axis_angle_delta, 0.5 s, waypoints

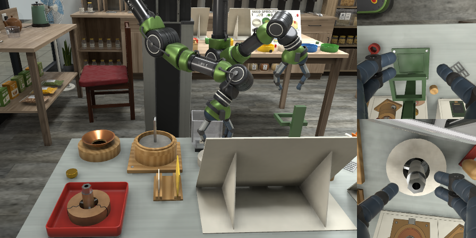R 502 153 834, 0 0 -100, -23 97 0, 49, tips 0 -34 145, 12 32 147, -12 32 146. L 345 454 982, 0 0 -100, 13 99 0, 55, tips 0 37 145, 12 -35 146, -12 -36 146. Base. Camera 1419 -36 1356, -90 6 -43, 6 100 1

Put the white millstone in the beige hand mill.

right position: 0.0 0.0 -3.1; rotation: -0.48 -0.66 0.58 0.6; gripper: 4.9; thumb: 0.0 0.0 0.0; index: 0.0 0.0 0.0; middle: 0.0 0.0 0.0
left rotation: 1.00 0.01 0.00 0.1; gripper: 5.5; thumb: 0.0 0.0 0.0; index: 0.0 0.0 0.0; middle: 0.0 0.0 0.0
base: 0.0 0.0 0.0
